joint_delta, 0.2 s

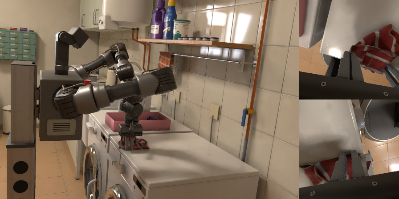R joints 110 16 -111 132 -61 2 116, 376 -97 864, 0 11 -99, -100 3 0, 12. L joints 122 9 -109 121 -62 21 32, 408 67 943, 0 0 -100, 18 -98 0, 2. Torso joints 636. Base. Camera -46 -1429 1375, 35 92 -18, 94 -34 8

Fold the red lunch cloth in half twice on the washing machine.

R500500500500500501500500 L507506493502506504534498 T499 B500500500
